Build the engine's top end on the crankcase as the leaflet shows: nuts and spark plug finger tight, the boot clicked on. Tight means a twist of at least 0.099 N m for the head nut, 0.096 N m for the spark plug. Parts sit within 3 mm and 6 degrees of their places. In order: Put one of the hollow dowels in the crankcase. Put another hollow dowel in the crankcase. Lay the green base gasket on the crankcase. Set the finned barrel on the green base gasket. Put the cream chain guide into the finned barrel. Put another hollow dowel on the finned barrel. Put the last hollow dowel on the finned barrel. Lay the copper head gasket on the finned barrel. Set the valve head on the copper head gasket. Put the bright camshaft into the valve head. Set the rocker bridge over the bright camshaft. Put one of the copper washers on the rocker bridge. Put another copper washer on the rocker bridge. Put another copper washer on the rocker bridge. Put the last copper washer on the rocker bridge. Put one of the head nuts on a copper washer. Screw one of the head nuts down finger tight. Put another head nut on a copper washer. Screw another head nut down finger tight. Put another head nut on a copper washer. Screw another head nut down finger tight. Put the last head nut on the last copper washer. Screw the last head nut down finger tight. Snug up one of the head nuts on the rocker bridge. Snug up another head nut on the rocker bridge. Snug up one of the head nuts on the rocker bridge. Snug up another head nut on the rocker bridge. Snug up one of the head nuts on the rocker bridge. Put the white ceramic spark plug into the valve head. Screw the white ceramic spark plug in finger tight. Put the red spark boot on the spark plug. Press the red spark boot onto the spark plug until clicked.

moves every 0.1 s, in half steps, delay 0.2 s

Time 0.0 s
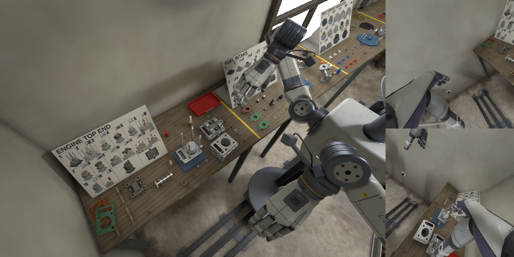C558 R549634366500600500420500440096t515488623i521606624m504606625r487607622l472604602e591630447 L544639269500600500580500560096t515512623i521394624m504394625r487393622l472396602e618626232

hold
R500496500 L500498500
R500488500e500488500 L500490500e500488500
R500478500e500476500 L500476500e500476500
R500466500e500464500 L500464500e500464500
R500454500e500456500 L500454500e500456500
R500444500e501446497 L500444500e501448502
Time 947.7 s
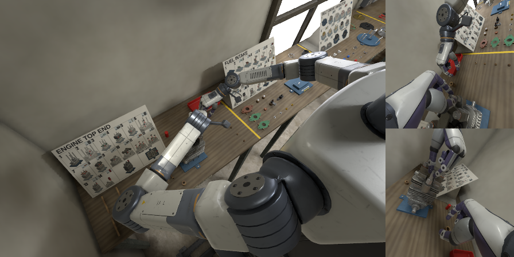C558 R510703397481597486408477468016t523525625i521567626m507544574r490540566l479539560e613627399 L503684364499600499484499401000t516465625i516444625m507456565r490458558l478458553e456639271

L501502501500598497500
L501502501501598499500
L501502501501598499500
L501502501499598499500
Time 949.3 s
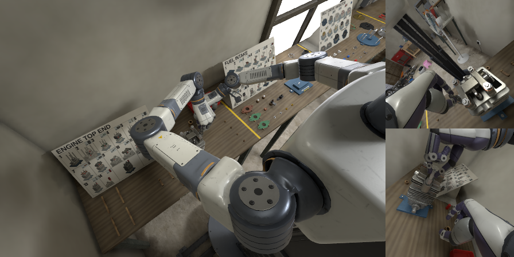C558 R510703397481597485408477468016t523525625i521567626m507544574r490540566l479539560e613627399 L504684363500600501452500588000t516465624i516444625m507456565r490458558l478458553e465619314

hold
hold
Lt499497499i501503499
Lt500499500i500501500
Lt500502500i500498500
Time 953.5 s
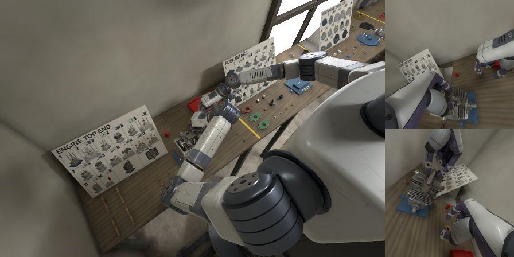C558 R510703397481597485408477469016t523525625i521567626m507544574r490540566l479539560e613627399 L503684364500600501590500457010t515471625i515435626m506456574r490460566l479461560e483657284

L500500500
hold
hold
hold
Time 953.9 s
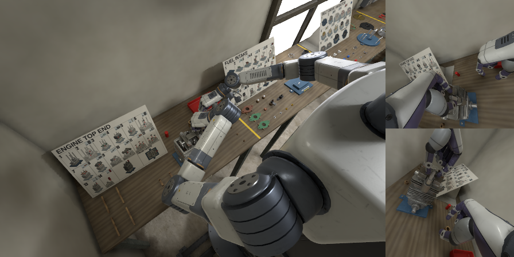C558 R510703397481597485408477469016t523525625i521567626m507544574r490540566l479539560e613627399 L503684364500600500591500458010t515471625i515435626m506456574r490460566l479461560e484658284

L501502499
hold
hold
hold
Lt500494500i500506500
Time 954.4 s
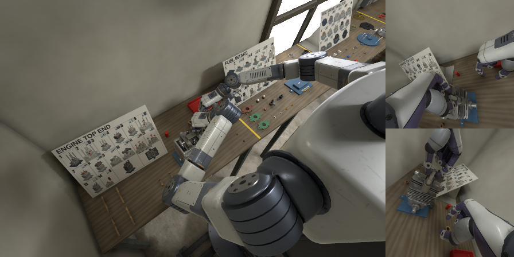C558 R510703397481597485408477469016t523525625i521567626m507544574r490540566l479539560e613627399 L503685364500600500591500458010t515471625i515435626m506456574r490460566l479461560e484658284

hold
Lt500494500i500506500
Lt500495500i501506500
Lt500500499i501506500m500501501
L500500500
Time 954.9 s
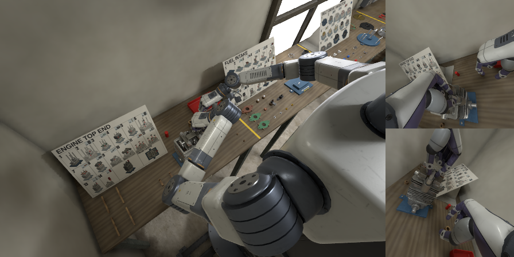C558 R510703397481597485408477469016t523525625i521567626m507544574r490540566l479539560e613627399 L503685364500600500591500458002t515466625i516441626m506456574r490460566l479461560e484658284

Lt501494498i501505498m500501500l500500499
Lt501488497i501509496m500500497r500500497l500500497
hold
Lm500500497r500500497l501500497
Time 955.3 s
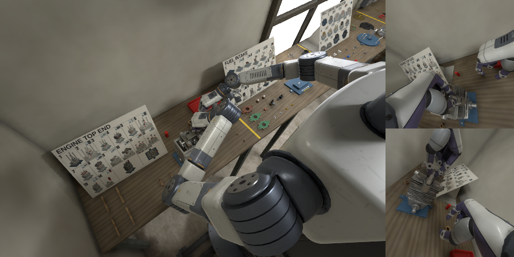C558 R510703397481597485408477469016t523525625i521567626m507544574r490540566l479539560e613627399 L503685364500600500591500458000t515466624i516444626m506457574r490460566l479461559e484658284

Lm500500497r500500497l501499497
Lm500500497
Lm500500497r500500497l500500498
Lm500500497r500499497l500500498
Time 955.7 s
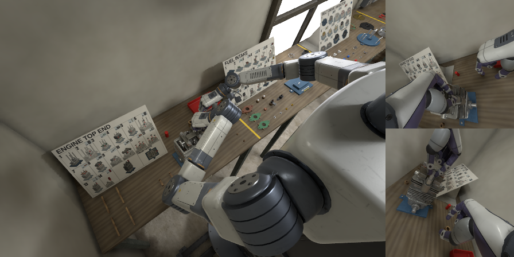C558 R510703397481597485408477469016t523525625i521567626m507544574r490540566l479539560e613627399 L503685364500600500591500458000t515464624i516444626m506456570r490460562l479460555e484658284

hold
Lm500500497r500499497l500499498
hold
Lm500500497r500499498l500499498
hold
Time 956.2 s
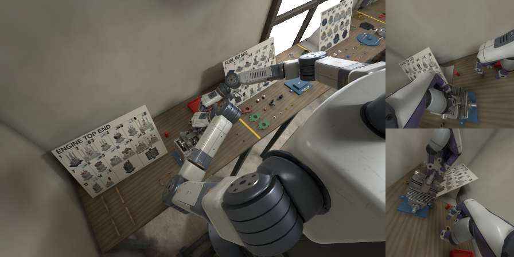C558 R510703397481597485408477469016t523525625i521567626m507544574r490540566l479539560e613627399 L503685364500600500591500458000t515464624i516444626m506456566r490459558l479459552e484658284

hold
L499498499m500499499r499498499l500499500
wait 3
L499498499500520500500
L499500499500544500500
L499498501500574500500
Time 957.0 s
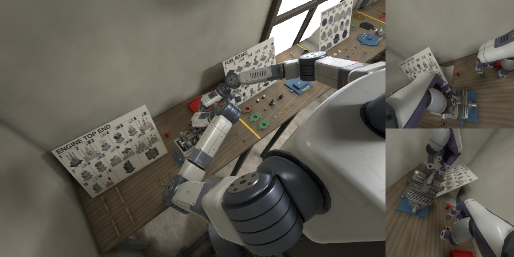C558 R510703397481597485408477469016t523525625i521567626m507544574r490540566l479539560e613627399 L503685364500600500591500458000t515464624i516444626m506455563r489457556l478458551e484658284

L499498501500594500500e412456451
L499498501500608500500e401442448
L500498503501612499500e402432453
L500498503500614497500e412426463
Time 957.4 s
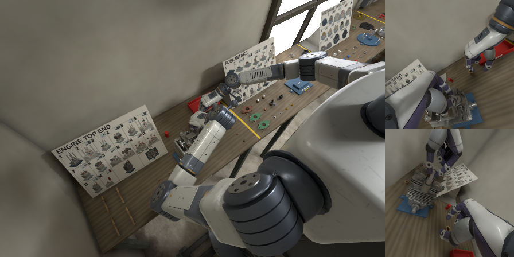C558 R510703397481597485408477469016t523525625i521567626m507544574r490540566l479539560e613627399 L503685364500600499567500425000t516464624i516444626m506455563r489457556l478458551e473654278

L500498503500614497500e420420477
L500498503501612499500e432418496
L500500503501610499500
L500500503501606499500t499491498i502509497
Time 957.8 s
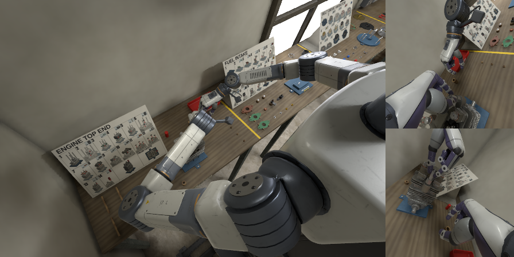C558 R510703397481597485408477469016t523525625i521567626m507544574r490540566l479539560e613627399 L503685364499600499499499400000t516464624i516444626m506455563r489457556l478458551e457640271

L500500503500602497500
L500500503500600497500
L501500504500602497500
L501500501500606497500
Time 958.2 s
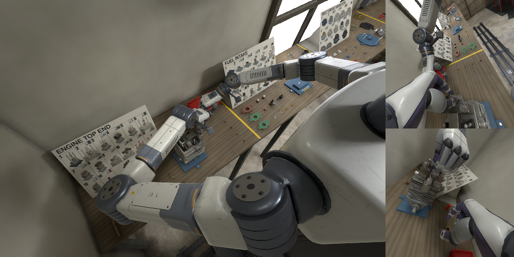C558 R510703397481597485408477468016t523525625i521567626m507544574r490540566l479539560e613627399 L503685364498600500436499423000t516464625i516444626m506455563r489457556l478458551e448627276

L503500500500610497500
L503500500499612499500e533488593
L503498500499614499500
L503498500500614500500
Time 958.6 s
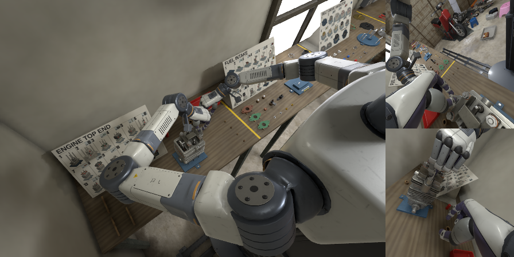C558 R510703397481597486408477468016t523525625i521567626m507544574r490540566l479539560e613627399 L503685364499600500404499472000t516464625i517444626m506455563r489457556l478458551e450624288

L503500500500612500500e550476596
L501500501499612501500e552468592
L501500501499614501500e555468586
L500500500499614501500e552474572
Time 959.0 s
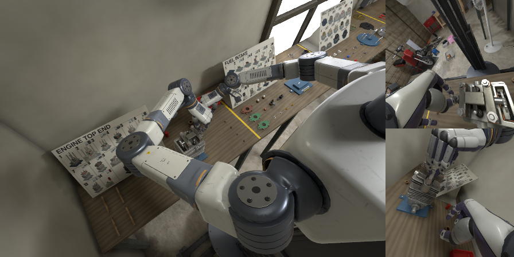C558 R510703397481597485408477468016t523525625i521567626m507544574r490540566l479539560e613627399 L504685364500600501414500550000t516464625i517444626m506455563r489457556l478458551e458621305

L500500500499612501500e547476558
L500500500499600501500e539478546
L500498500499580501500e528476535
L500498500499550501500e516478523
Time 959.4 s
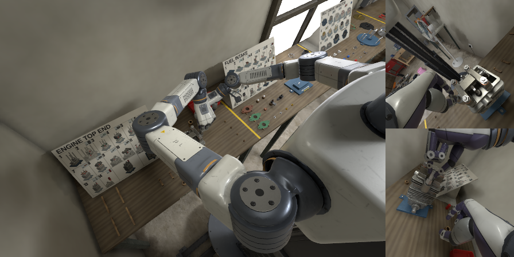C558 R510703397481597485408477469016t523525625i521567626m507544574r490540566l479539560e613627399 L503685364500600501470499595000t516464625i517443626m506455563r489457556l478458551e467616319

L499500501499524501500t498491497e508484514
L501500501500508500500
hold
hold
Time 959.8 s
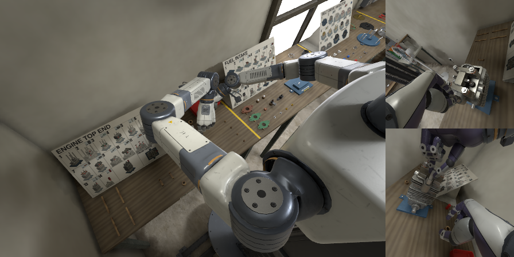C558 R510703397481597485408477469016t523525625i521567626m507544574r490540566l479539560e612627398 L503684363500600500508500600000t516464625i517443626m506455563r489457556l478458551e470612323

Lt499494498i500507498
Lt500498499i500502499
L500498500t500501500i500499500
Lt500503500i500497500
Lt500505500i500495500m500500501
Lt500507499i499493499m500499503r500501502l500500503
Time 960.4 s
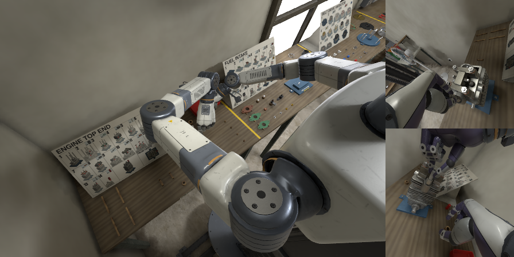C558 R510703397481597485408477469016t523525625i521567626m507544574r490540566l479539560e613627399 L503684364500600500509500600001t516464625i516442626m506455563r489457556l478458551e470612324

Lt500505500i499495500m500500505r500502506l501502505
Lt500502500i499498500m500501507r500501504l501503506
L500500500500498500500m500501504r500502506l501501503
L501498499500494500500m500500502r500501505l500500502
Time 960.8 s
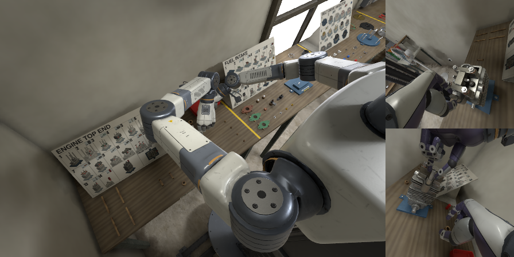C558 R510703397481597485408477469016t523525625i521567626m507544574r490540566l479539560e613627399 L503684364500600500509500600011t515471624i516435625m506455566r490458558l478458554e470612324

L501496499500486500500m500500502r501502503l500500502
L501494499500474500500r500500502
L501494501500464500500m500500502
L500494503499454499500m500500502l501501501
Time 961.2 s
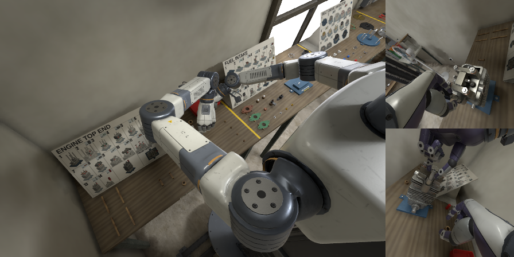C558 R510703397481597485408477469016t523525625i521567626m507544574r490540566l479539560e613627399 L504684363500600500505500600010t515471624i515435626m506456571r490460565l478460558e470612323

L500496503500446500500r500500501
L499498501500426500500m500500502
L500500500500410500500e460514455
L499500501500396500500e452514441
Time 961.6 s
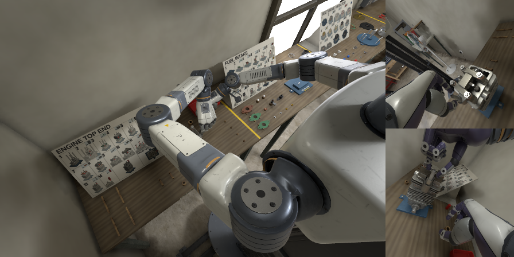C558 R510703397481597485408477469016t523525625i521567626m507544574r490540566l479539560e613627399 L504683364500600500476500597010t515471624i515435626m506456573r490460566l479461559e468614320

L499500501501394499500e448514431
L500500500501394499500e447516421
L500500500501394499500e447514415
L500500500501396499500
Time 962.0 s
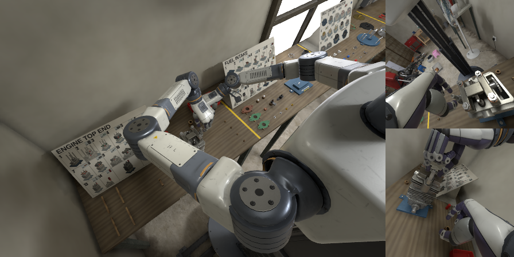C558 R510703397481597485408477469016t523525625i521567626m507544574r490540566l479539560e613627399 L504683364499600500424500564010t515471624i515435626m507456574r490460566l479461559e460616311

L499500501501394499500
L500502500501394499500
L500502500501394499500e465496420
L500502500501396501500e472492430
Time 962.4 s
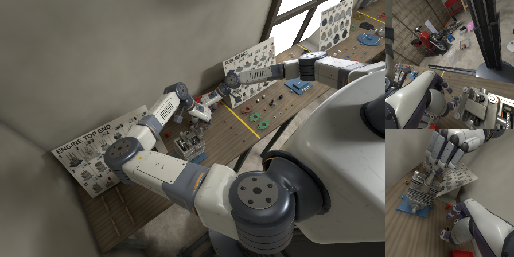C558 R510703397481597485408477469016t523525625i521567626m507544574r490540566l479539560e613627399 L504683364499600500400500510010t515471624i515435626m507456574r490460566l479461559e451619295

L501502499501398501500e487518432
L504500499503400500500e511562431
L503500500503400500500e533588433
L500500500501398501500e544588450
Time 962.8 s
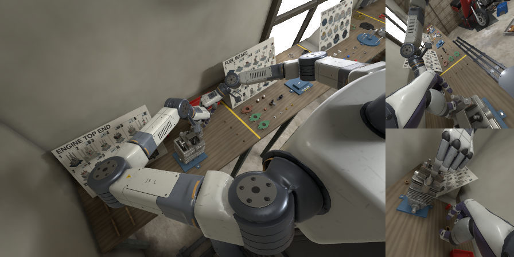C558 R510703397481597485408477469016t523525625i521567626m507544574r490540566l479539560e613627398 L503683364499600499422499437010t515471624i515435626m507456574r490460566l479461559e446619281

L497500500501394501500
L500500500501392501500
L500502500503392503500
L501502501503394503500
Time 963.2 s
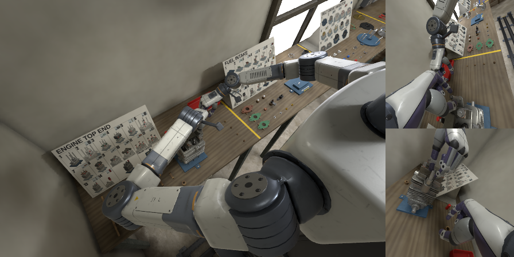C558 R510703397481597485408477469016t523525625i521567626m507544574r490540566l479539560e613627398 L503683364500600499477499403010t515471624i515435626m507456574r490460566l479461559e452635271

L499504501500394503500e583568540
L499502501500392503500e587560553
L500502500500396503500e591552560
L501502499500412503500e582540551
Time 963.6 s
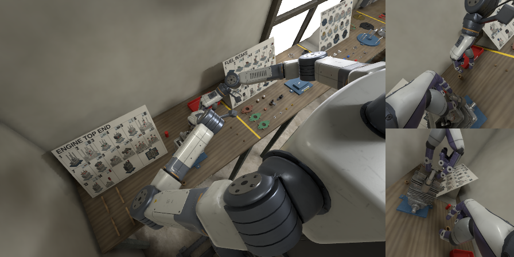C558 R510703397481597485408477469016t523525625i521567626m507544574r490540566l479539560e613627399 L503684364501600500545500411010t515471624i515435626m507456574r490460566l479461559e466649274

L501502499499432501500e567526541
L500502497497460503500
hold
L500500500499496501500
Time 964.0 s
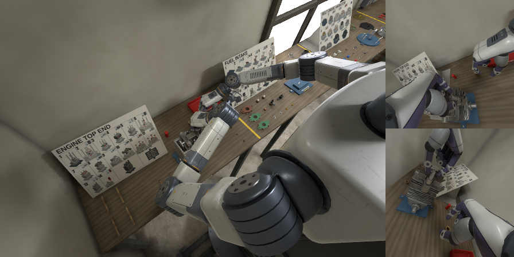C558 R510703397481597485408477469016t523525625i521567626m507544574r490540566l479539560e613627399 L503684364501600501587500451010t515471624i515435626m507456574r490460566l479461559e481656283

hold
hold
L500500500
Lt500495500i501506500
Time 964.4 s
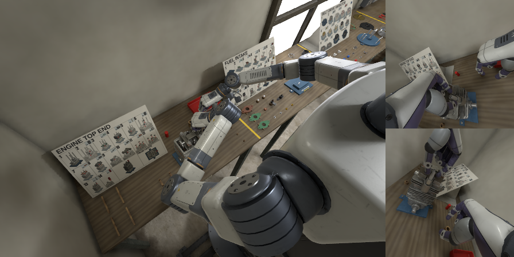C558 R510703397481597485408477469016t523525625i521567626m507544574r490540566l479539560e613627399 L503684364500600500591500458010t515471624i515435626m507456574r490460566l479461559e483657285

hold
L500502497t500495500i501506500
Lt500495500i501506500
Lt499495500i500506500
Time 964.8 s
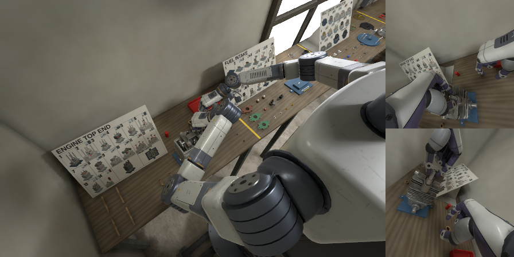C558 R510703397481597485408477469016t523525625i521567626m507544574r490540566l479539560e613627399 L503684364500600500591500458006t515469625i516438626m507456574r490460566l479461559e483657285

Lt500499499i500503499
Lt500495498i501506497m500500499r500500499l500500499
Lt501491497i502509496m500500497r500500497l500500497
hold
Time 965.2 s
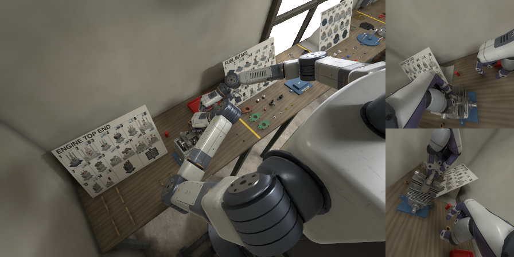C558 R510703397481597485408477469016t523525625i521567626m507544574r490540566l479539560e613627399 L503685364500600500591500458001t515465625i516443627m507456574r490460566l479461559e483657284

Lm500500497r500500497l501500497
Lm500500497r500500497l501499497
Lm500500497
Lm500500497r500500497l500500498
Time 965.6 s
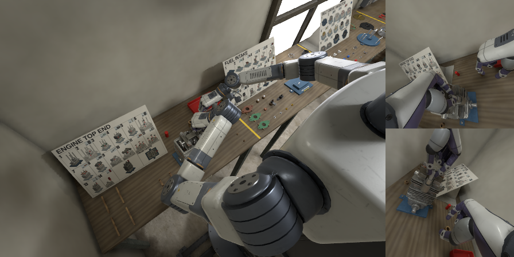C558 R510703397481597485408477469016t523525625i521567626m507544574r490540566l479539560e613627399 L503685364500600500591500458000t515464624i517444625m507456571r490460563l479461556e483657284

Lm500500497r500499497l500500498
hold
Lm500500497r500499497
Lm500500497l500499499
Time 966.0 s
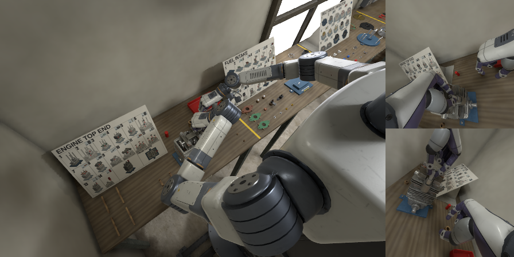C558 R510703397481597485408477469016t523525625i521567626m507544574r490540566l479539560e613627399 L503685364500600500591500458000t515464624i517444625m507456567r490460560l479461553e483657284

hold
L500498500500508500500m500499498r500499499
L500498500500528500500l500499499
L500500500500554500500
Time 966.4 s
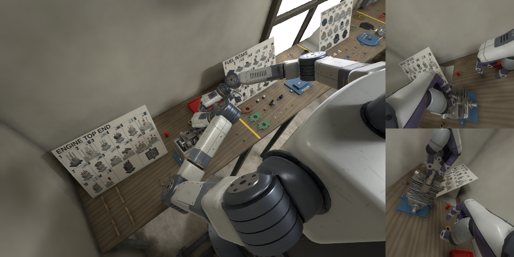C558 R510703397481597485408477469016t523525625i521567626m507544574r490540566l479539560e613627399 L503685364500600500591500458000t515464624i517444625m507456564r490459557l479460552e483657284

L499500501500582500500r500499499e422466456
L500498503500600500500e406450448
L500498503501610499500e404438448
L501498501500612497500e412430454
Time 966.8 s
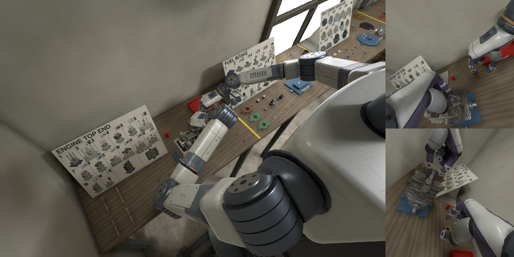C558 R510703397481597485408477469016t523525625i521567626m507544574r490540566l479539560e613627399 L503685364499600499574500432000t516464624i517444625m507455563r490458556l479459551e475654280

L501498501500610497500e419424467
L501498501500610497500
L503500503501608499500
L503498503501606499500
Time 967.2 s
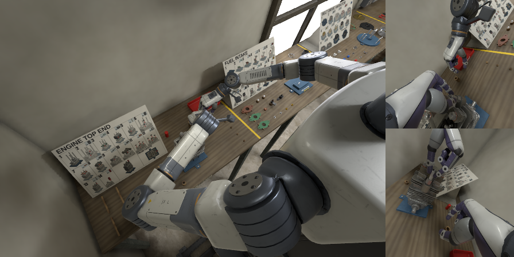C558 R510703397481597485408477469016t523525625i521567626m507544574r490540566l479539560e613627399 L503685364499600499510499401000t516465624i517444625m507455563r490457556l479459551e458642272

L503500503500602497500e460426539
L501500501500598497500
L500500503500596497500
L501500501499600499500
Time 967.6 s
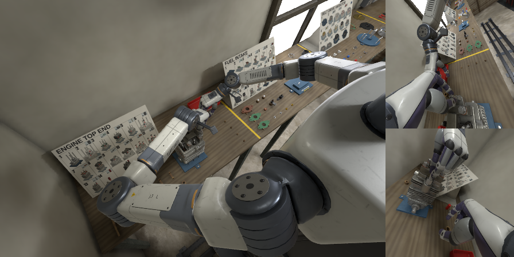C558 R510703397481597485408477469016t523525625i521567626m507544574r490540566l479539560e612627398 L503685364499600500444499417000t516465624i517444625m507455563r490457556l479459551e448627275

L501500501499604499500
L503500500499608499500
L503500500499612499500
L501500499500614500500
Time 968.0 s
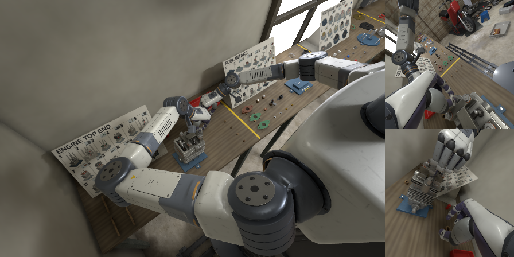C558 R510703397481597485408477469016t523525625i521567626m507544574r490540566l479539560e613627399 L503685364499600500409499459000t517463624i517445625m507455563r490457556l479459551e449622286

L501500499499612501500
L501498499499612501500e549474592
L499498499499612501500e550466590
L497498497499612501500e551466579
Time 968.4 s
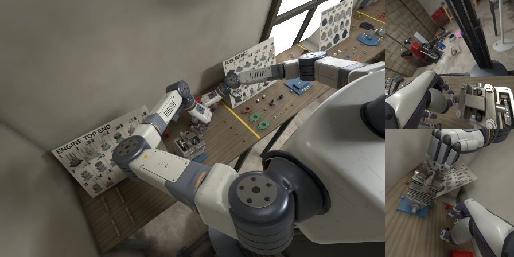C558 R510703397481597485408477468016t523525625i521567626m507544574r490540566l479539560e612627399 L504685364500600501405500530000t517463624i517445625m507455563r490457556l479459551e456622302

L499498499497612503500e551474568
L499498499498610504500e547478558
L499498499498596504500e536480543
L500498500499574501500e525482529
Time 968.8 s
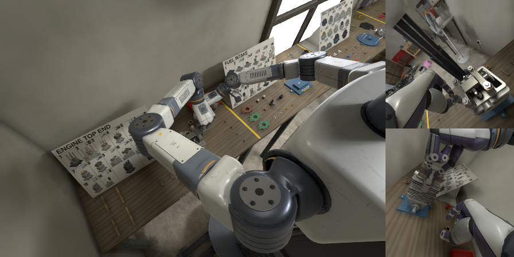C558 R510703397481597485408477469016t523525625i521567626m507544574r490540566l479539560e612627398 L504685364501600501456500590000t517463624i517444625m507455563r490457556l479459551e465616317

L499498501499544501500
L499498501499520501500
Lt498495498
Li500506498
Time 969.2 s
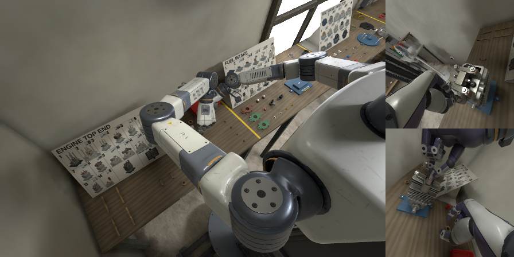C558 R510703397481597485408477469016t523525625i521567626m507544574r490540566l479539560e613627399 L504685363501600500503500600000t517463624i517444625m507455563r490457556l479459551e470613323

Lt498496499i500505499m500501502r500500501l500500501
Lt500498499i501503499m500500501
Lt501500500i501501500m500499500r499500500l499500500
L501500501t501502500i501499499m500499499r500500499l500500499
Lt501504500i500497499m500500499
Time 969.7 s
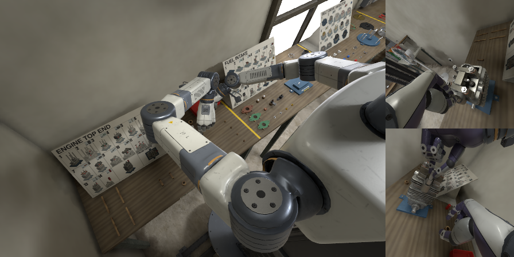C558 R510703397481597485408477469016t523525625i521567626m507544574r490540566l479539560e613627399 L503685364500600500508500600000t515463624i516444626m507455564r490457556l479459551e471613323

Lt500506500i499494499m500501501r501501501l501501501
Li498493500m500501505r500501505l500501504
Lt499504500i499495500r500503506l500501506
Li499498500m500503505r500502506l500501506
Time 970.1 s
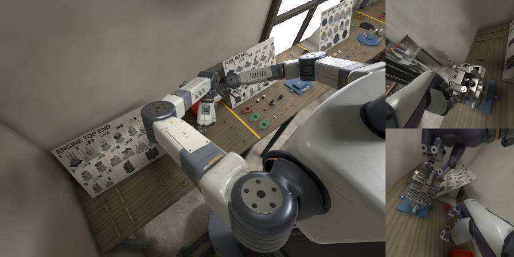C558 R510703397481597485408477469016t523525625i521567626m507544574r490540566l479539560e613627399 L504684364500600500508500600004t516467624i516440625m507455563r490458556l479459551e471613324

L500500500500498500500m500501504r500501505l500501504
L500498500500494500500m500501504l500501503
L500496500500484500500r500499502
L499494499500472500500m499500502
